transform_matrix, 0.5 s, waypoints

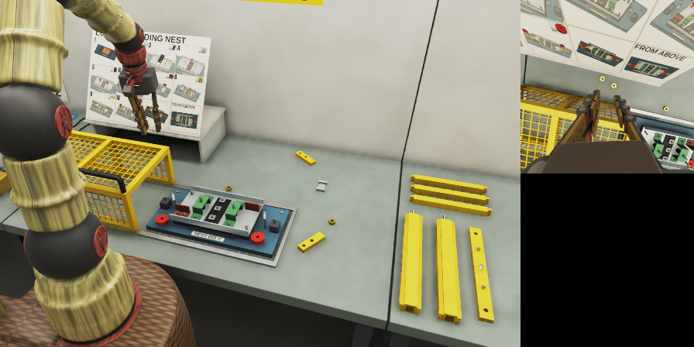R 586 140 991, 10 1 -99, 22 -98 2, 28. Camera -364 -461 1603, 77 22 -60, 25 -97 -2
matrix: 0.970 0.221 0.101 0.586 0.222 -0.975 0.006 0.140 0.100 0.016 -0.995 0.991; gripper: 0.028

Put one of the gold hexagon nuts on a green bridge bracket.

matrix: 0.987 0.094 0.127 0.613 0.093 -0.996 0.011 0.163 0.127 0.000 -0.992 0.869
